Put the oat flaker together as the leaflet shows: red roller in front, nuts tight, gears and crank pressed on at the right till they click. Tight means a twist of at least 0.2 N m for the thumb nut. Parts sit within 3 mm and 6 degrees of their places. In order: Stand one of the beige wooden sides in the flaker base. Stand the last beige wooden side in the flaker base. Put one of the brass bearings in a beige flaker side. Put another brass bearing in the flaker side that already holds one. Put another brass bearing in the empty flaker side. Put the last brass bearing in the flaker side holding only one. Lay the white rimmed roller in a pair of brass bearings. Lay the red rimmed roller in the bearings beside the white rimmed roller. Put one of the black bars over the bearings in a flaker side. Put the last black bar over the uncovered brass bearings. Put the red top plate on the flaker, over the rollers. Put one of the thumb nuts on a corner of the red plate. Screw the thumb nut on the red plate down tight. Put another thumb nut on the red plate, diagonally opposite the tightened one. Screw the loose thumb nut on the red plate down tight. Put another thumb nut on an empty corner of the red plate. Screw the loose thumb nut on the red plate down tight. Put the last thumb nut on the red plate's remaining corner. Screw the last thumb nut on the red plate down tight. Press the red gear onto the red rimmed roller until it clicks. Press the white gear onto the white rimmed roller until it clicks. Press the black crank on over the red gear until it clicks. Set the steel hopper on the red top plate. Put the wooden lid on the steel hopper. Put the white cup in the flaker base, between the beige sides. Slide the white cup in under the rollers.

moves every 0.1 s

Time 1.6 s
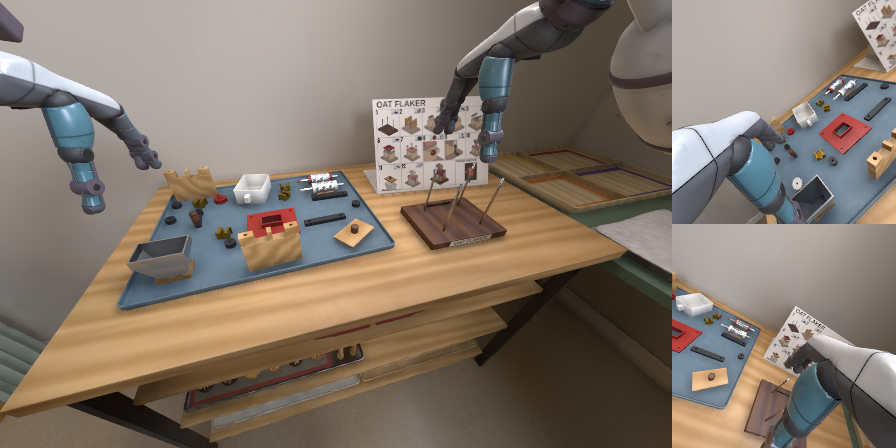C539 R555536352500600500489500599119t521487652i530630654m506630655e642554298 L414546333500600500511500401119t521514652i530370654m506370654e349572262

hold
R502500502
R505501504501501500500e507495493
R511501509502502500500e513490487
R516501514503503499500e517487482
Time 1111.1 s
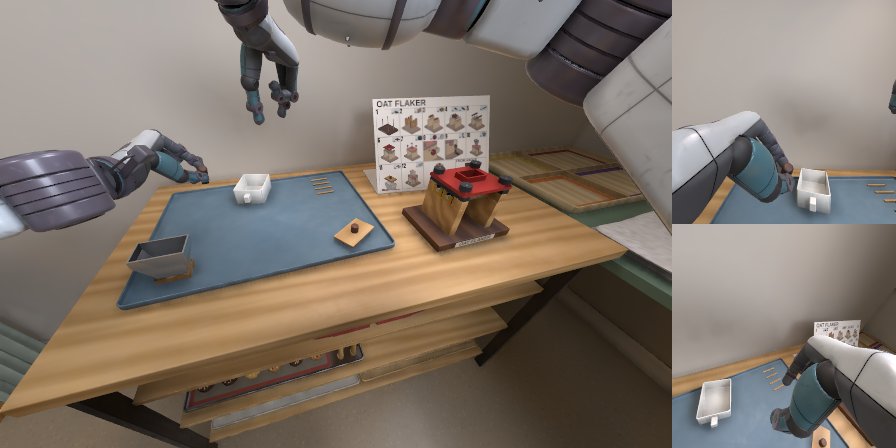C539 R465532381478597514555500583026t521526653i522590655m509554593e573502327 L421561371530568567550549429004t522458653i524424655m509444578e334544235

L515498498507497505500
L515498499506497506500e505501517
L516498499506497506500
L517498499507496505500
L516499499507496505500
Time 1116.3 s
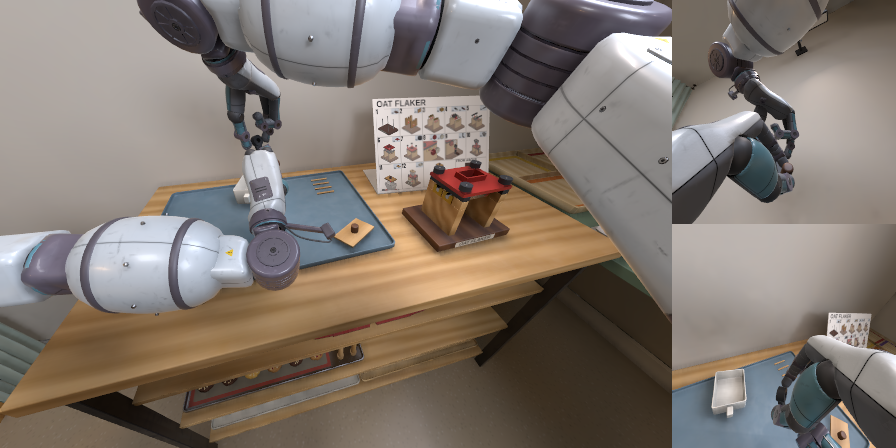C539 R454546382479597513555501583017t522532653i523584654m509555592e562508331 L463559374484524596528594481004t522458653i524424655m509444578e368559290

R501500502t500504499i500496499m499500500
Rt499500500i500501500m500500501
Rt500503500i500498500m500500501
Rt500503501i500498501
Rt500504500
Rt500505500i500496500
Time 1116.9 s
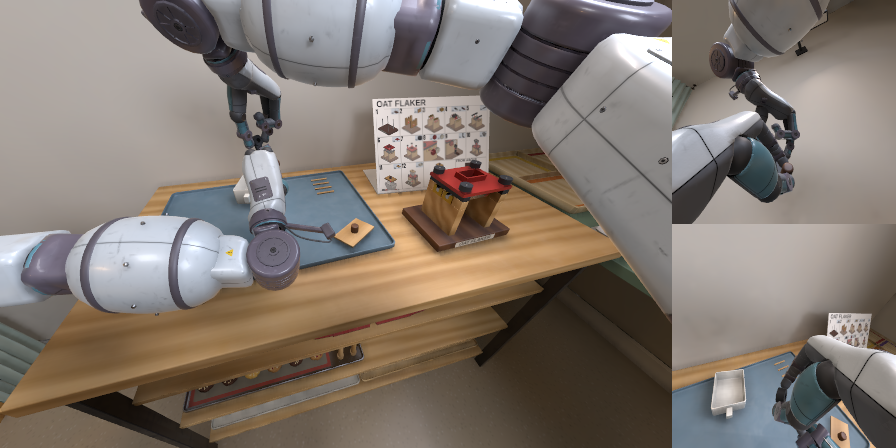C539 R454546383479597513555501583011t522536654i523582655m508554593e563508331 L463559374484524596528594482004t522458653i524424655m509444578e368559290

Rt500505500i501495500
Rt500501500i501495500
Rt500503499i500496499m500500499
Rt501509497i501492497m500500496
Rt502515496i502488496
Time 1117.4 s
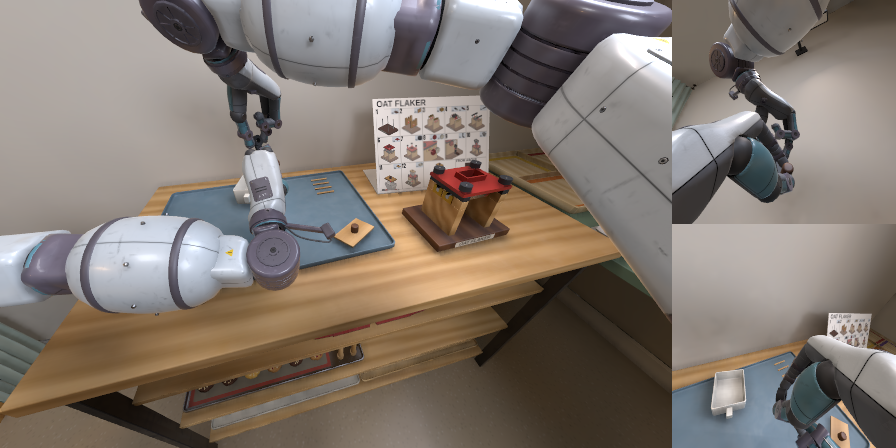C539 R454546383479597513555500583008t521538653i523578655m508554592e563508331 L463559374484524596528594481004t522458653i524424655m509444578e368559290

Rt501514496i502488496m500500496
Rt501514496i502487496m500500496
Rm500500496
Rm500500496
hold
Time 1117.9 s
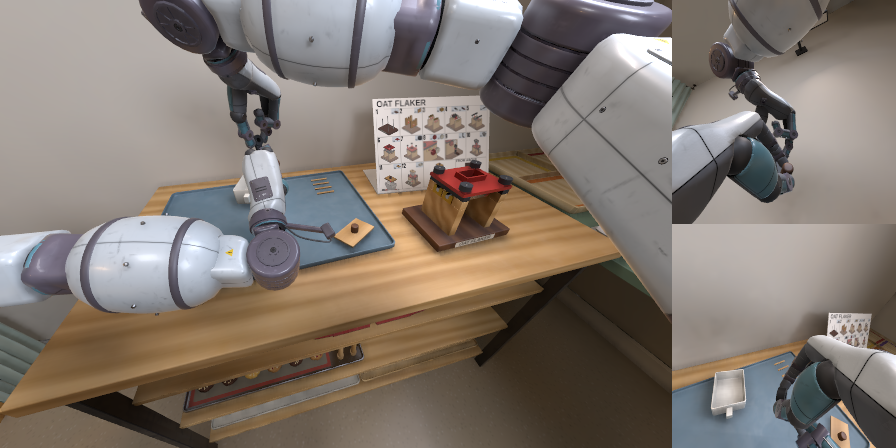C539 R454546383479597513555500583007t521539653i524578654m508555585e563508331 L463559374484524596528594481004t522458653i524424655m509444578e368559290

Rm500500496
hold
Rm500500496
hold
Rm500501498
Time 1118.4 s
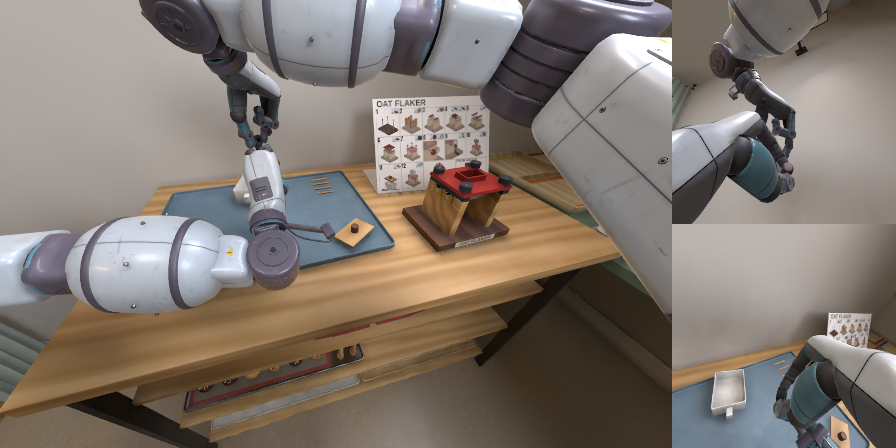C539 R454546383479597513556500583007t521539653i524578654m509555580e563508331 L463559374484524596528594481004t522458653i524424655m509444578e368559290

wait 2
Lt501493498i501507498
Lt501500500i500501500
Lt500501500i500499500
hold
Lt500501500i500499500
hold
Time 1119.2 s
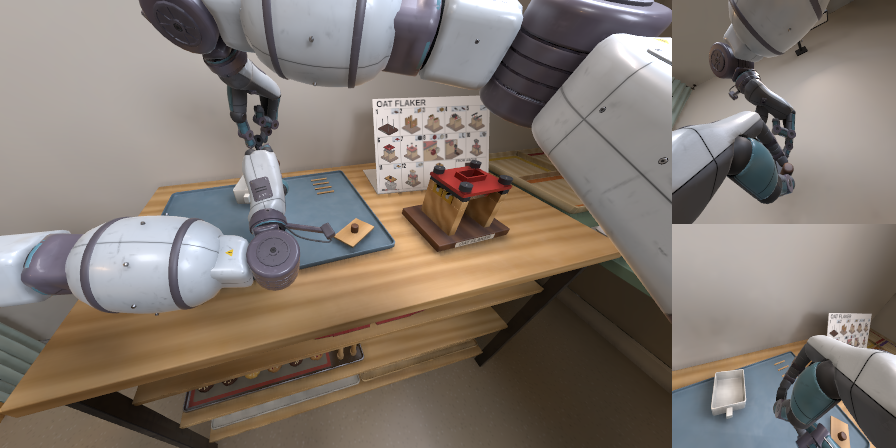C539 R454546383479597513555501583007t521539653i524578654m509556579e563508331 L463559374484524596528594482007t522460653i523422655m509444578e368559290

Lt500505500i499495500m500500501
Lt500508500i499492499m500500502
Lt500508500i499494499m500502509
Lm500503510
Lm500502509
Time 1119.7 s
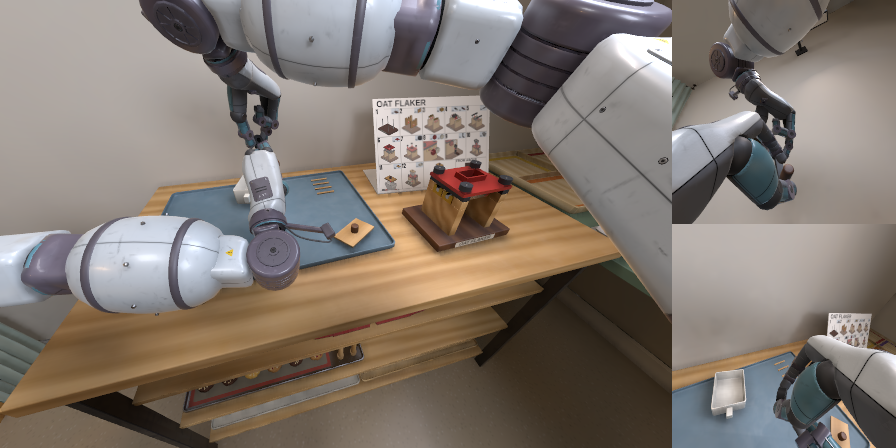C539 R454546383479597513555500583007t521539653i524578654m509556579e563508331 L463559374484524596528594482018t522469653i523415654m509447588e368559290

Lm500500506
Lm500500503
Rt503513496 Lm499499502
Lm499499502
hold
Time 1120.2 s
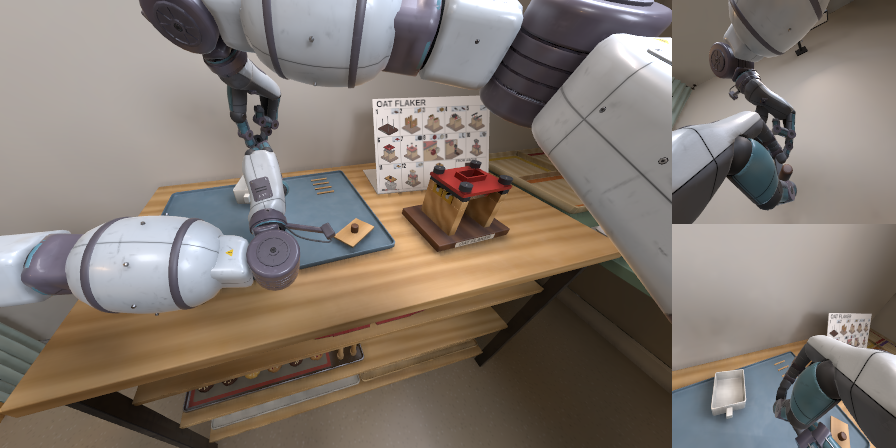C539 R454546383479597513555500583007t522539653i524578654m509556579e563508331 L463559374484524596528594482018t522469653i523415654m508446592e368559290

hold
L500499498
L500499496
L500498494e500497501
L501498492
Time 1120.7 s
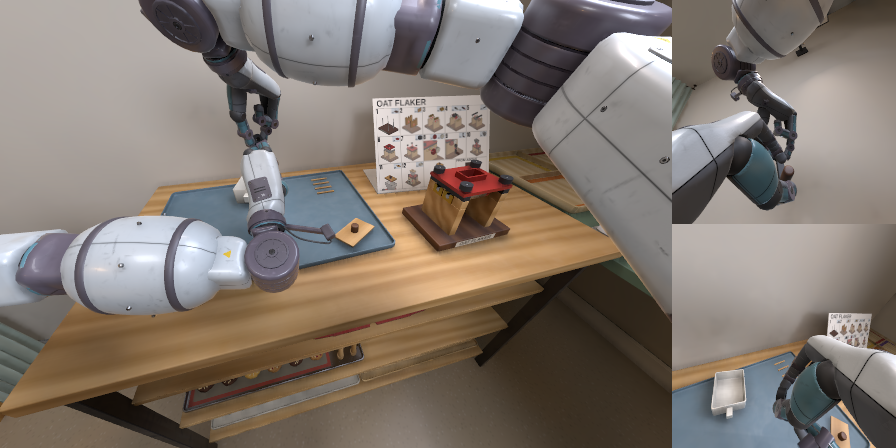C539 R454545383479597513555501583007t522539653i524578654m509556579e563508331 L463558372484524596528594482019t522469653i522415654m508446593e368558290

L502497490
L502497489e500508498
L502497488e500512497
L502497488e500512496
L502497489e500512497
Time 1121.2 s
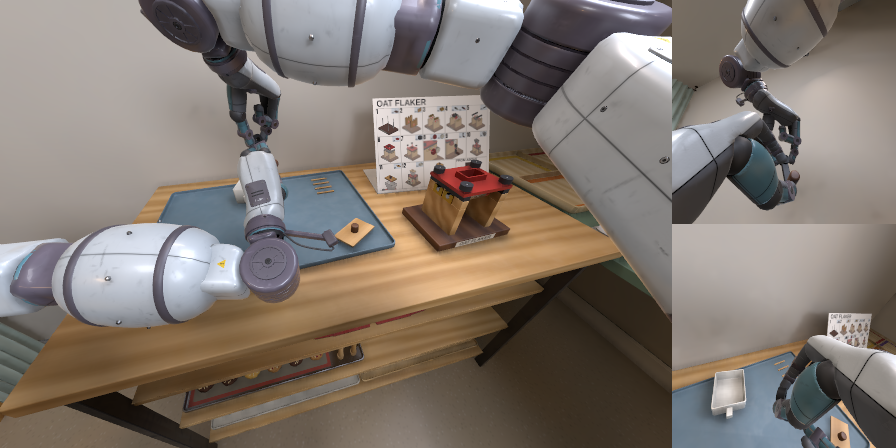C539 R454546383479597513555500583007t522539653i524578654m509556579e563508331 L464556366484524596528594481019t522469653i522415654m508446593e367562289

L502497490
L501499493e501512497
R500499500 L501498495
L501500497e501509498
hold
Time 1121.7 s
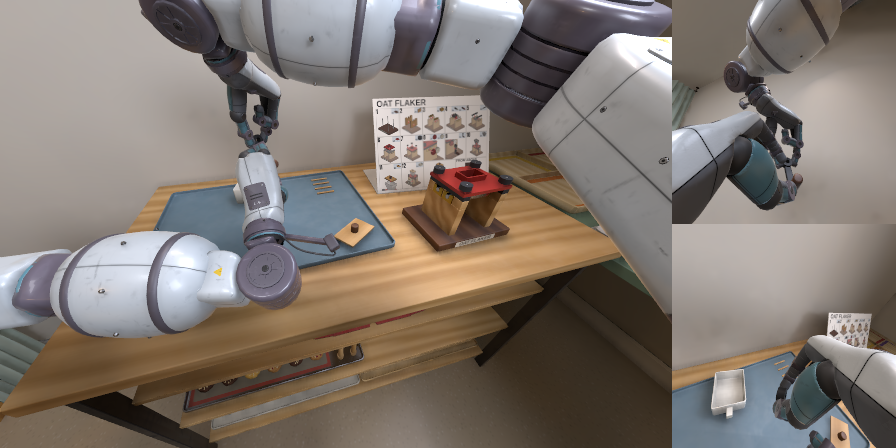C539 R454546383479597513555500583007t522539653i524578654m509556579e563508331 L465556363484524596528594481019t522469653i522415654m508446593e367567288

hold
hold
R503498500 L497499500499500500500
R507496501500499500500 L494496500498500500500
R512492504 L488493499496500499500
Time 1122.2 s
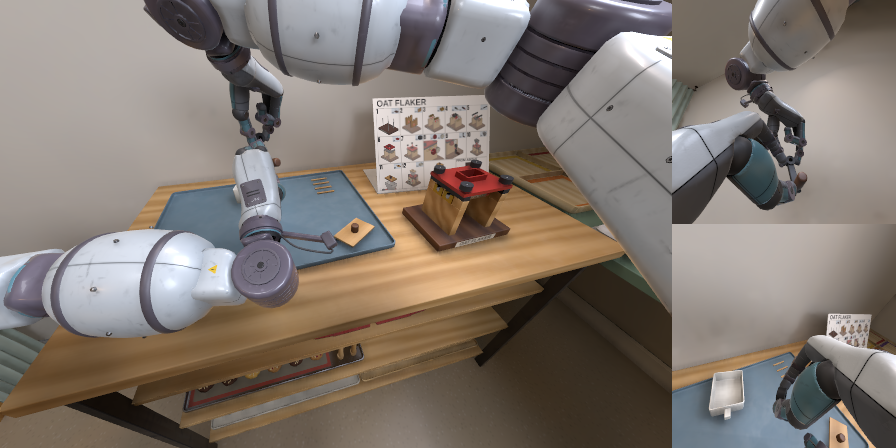C539 R456545383479597513555500584007t522539653i524578654m509556579e564508331 L463555363484526595528594479019t522469653i522415654m508446593e366566287

R517488506500498501500e518495497 L484491498494500499500
R523486507500497501500 L480488497493500499500
R527487506500496502500 L479486496492501499500
R531492505500496502500 L479488496491501499500e479483481
R532495504500495502500e536502493 L478489496491501499500
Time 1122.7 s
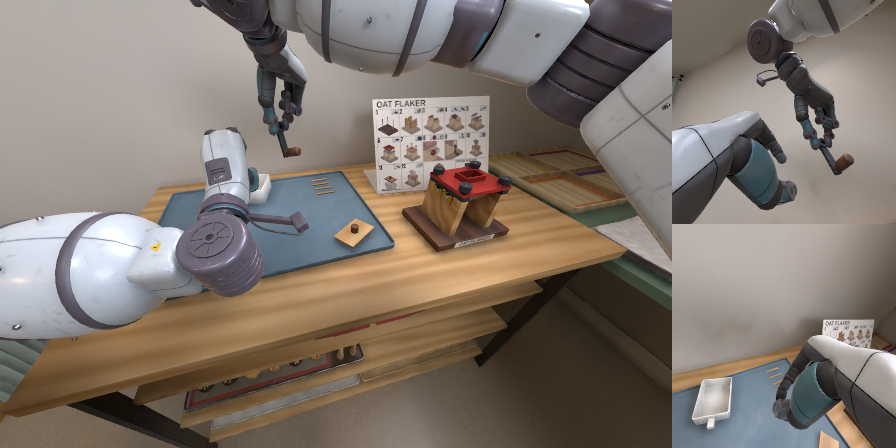C539 R469539386476596512549501587007t522539653i524578654m509556579e577508329 L452550361485539591530589466019t522469653i522415654m508446593e357560278

R533498503501495502500 L479491496491500499500
R533497502501495502500 L480490495491500499500
R533498501500495501500 L482494495491501499500
R532497502500495502500e535506489 L484496496491501499500t500501500i500499500
R532497502500495502500 L485498496491500499500
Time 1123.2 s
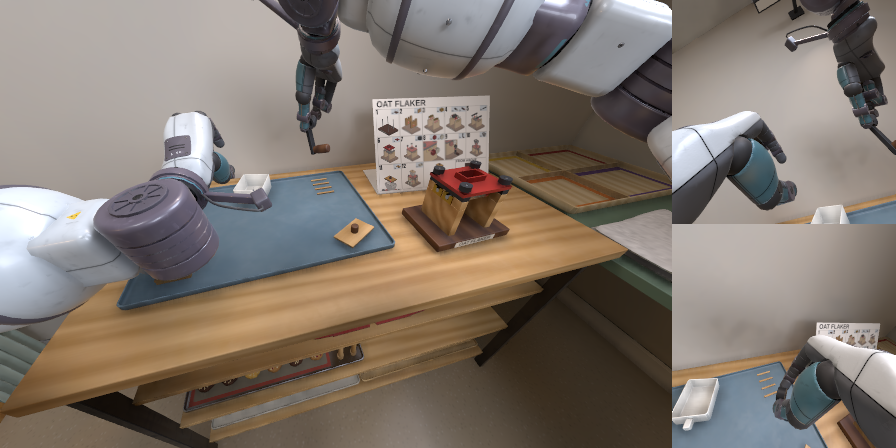C539 R486538387472595511541502591007t522539653i524578654m509556579e597511324 L443547358487554583531582452019t522469653i523414655m508446593e349553267

R533497501500495502500 L487499496490500499500t500502500i500498500
R534496501500495502500e535507485 L488499496491501499500t500503500e491487485
R535496501500495502500 L488500496491501499500t500502500
R535497500500495502500 L488500495491500499500t500504500i499496500
R535499500500495502500 L489499495491500499500t500501500i499498500
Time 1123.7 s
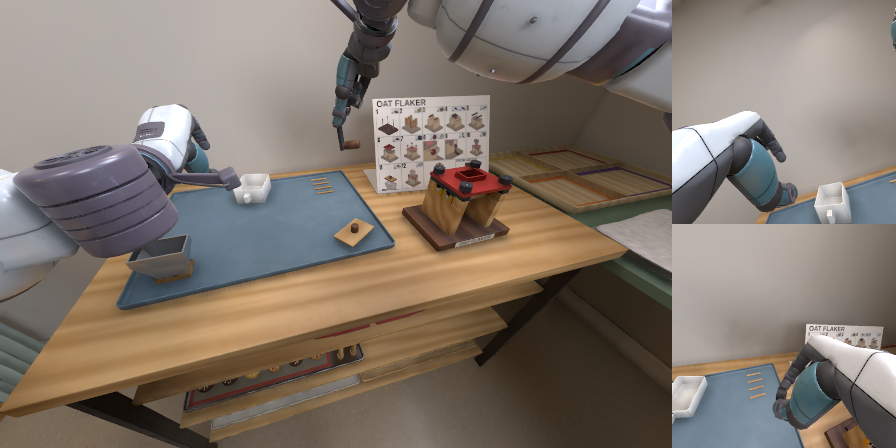C539 R504536388467594509532502595007t522539653i524578654m509556579e615515316 L437547356489567573532572439025t521473653i522411655m508446593e344547260

R535501501501495502500e532509481 L489500495490501499500t500504500i499495500
R536500502501495502500 L489499495490501499500t500501500i500499500
R536498500500495502500 L489499495491500499500t500505500i499496500
R536498499500495502500 L489499495491500499500t500502500i500499500
R535499499500495502500e528509478 L490501495491501499500t500505500i499496500
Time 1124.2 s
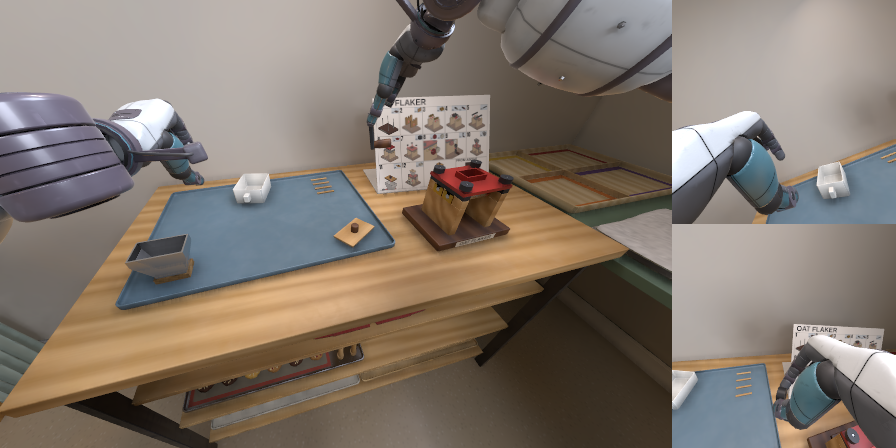C539 R523535388464593507523502597007t522539653i524578654m509556579e632521306 L431548352491579561532560427030t521477653i522407655m508446593e341544253

R533501499500495502500 L491500494491501499500t500501500i500499500
R533500499501495502500 L490500494491500499500t500504500i499496500
R534501500501495502500 L490502494491500499500t501501500i500499500
R534500500500494502500t501513497e521508478 L490503495491501499500t501504500i500496500
R533499500500494502500 L490502495490501499500t500501500i500499500
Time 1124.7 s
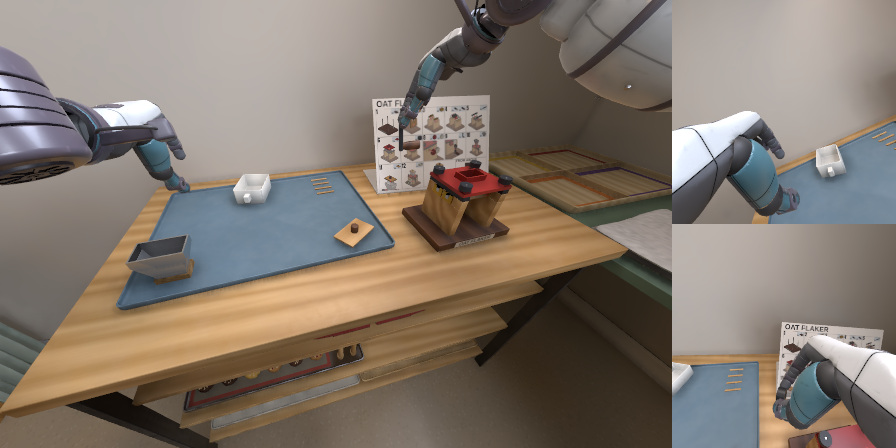C539 R540536387460592504513502599007t522539653i524578654m509556579e645526294 L426549349493588548532547418036t522481653i522403655m508446593e338541248

R532498499501494502500 L490502494490500499500t500504500i500496500e496493492
R532500498501494502500 L490501493491500499500t500501500i500499500
R534500497501494502500 L490503493491501499500t500504500i500496500
R535501496500494502500 L490503493491501499500t500501500i500499500
R535501496500494503500 L490504493491500499500t500504500i500496500
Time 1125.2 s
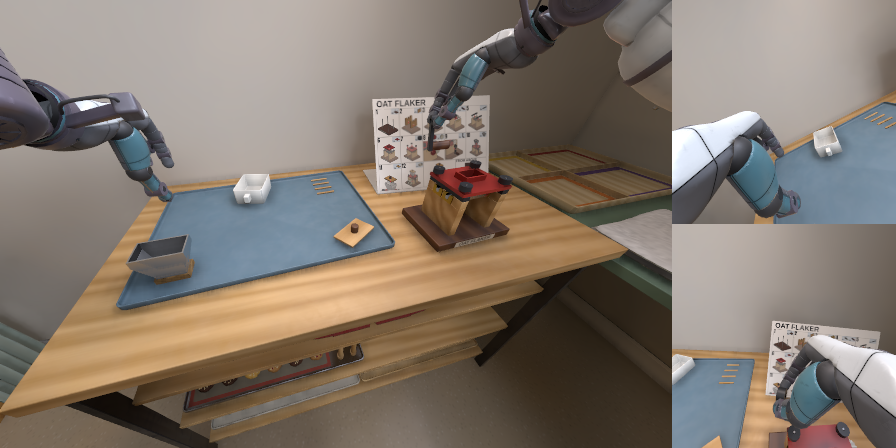C539 R558536386457590500502501600007t522539653i524578654m509556579e654531283 L421551344496594532532532411041t522484653i522400655m508446593e337539243

R535501496500494503500e516506477 L490506492491500499500t500501500i500499500
R534500497501494502500 L491509491491501499500t500505500i500496500
R533498498501494502500 L492511489491501499500t500502500i500499500
R533499500500494502500 L492514488490501499500t500505500i500496500
R533500500500494502500 L492516489490500499500t500501500i500499500
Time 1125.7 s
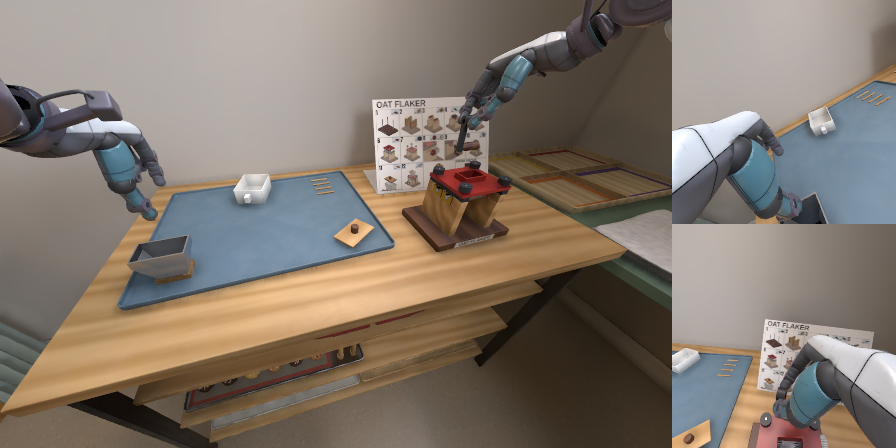C539 R576536385453588496491499600007t522539653i524578654m509556579e661535273 L416558338498599516531516406048t522489653i522396655m508446593e335539239

R533501499500494502500 L491518489491500499500t500504500i500495500
R533500498501495503500 L491518488491500499500t500507500i500493500
R532501498501495502500 L492516489492501499500t500510500i500490500
R532501498500495502500e506501489 L494514491493501499500
R533504500500495502500 L495510494495500500500
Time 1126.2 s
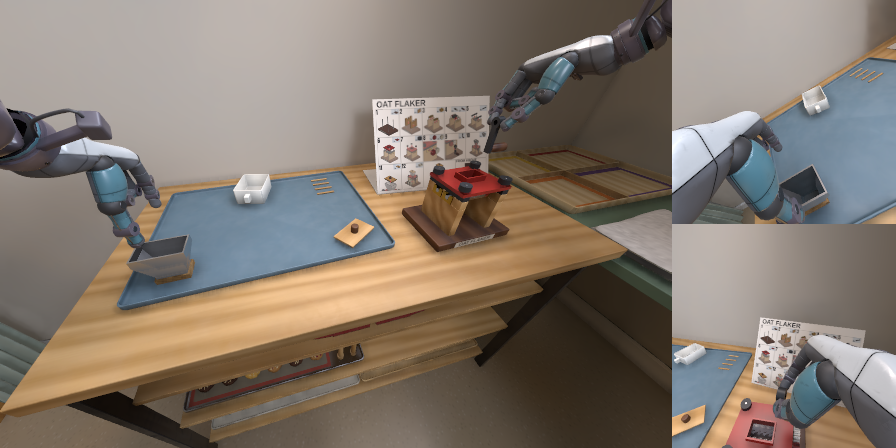C539 R593536384450586493482498598007t522539653i524578654m509556579e664537266 L413566332500600502531502405063t522498653i521385655m508446593e334541234

R534506502500496502500 L496507496496500500500
R537510502500496501500 L498503499
R538513502500496501500 L499501500
R537517502500496501500
R534519502500496501500
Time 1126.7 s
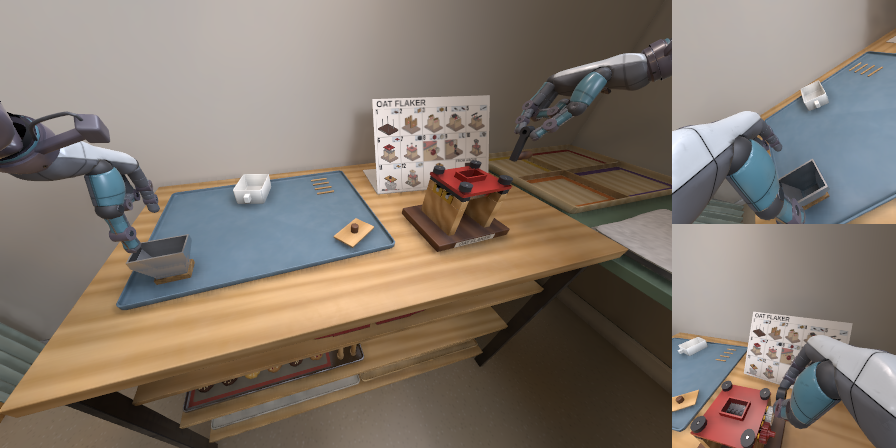C539 R612543385449585489474497597007t522539653i524578654m509556579e666539262 L412567331500600500531500405064t522499653i521385655m508446593e334541234

R528521501500496501500
R521521500501497501500e503501494
R512521499501498501500
R505521497500498500500
R497527496
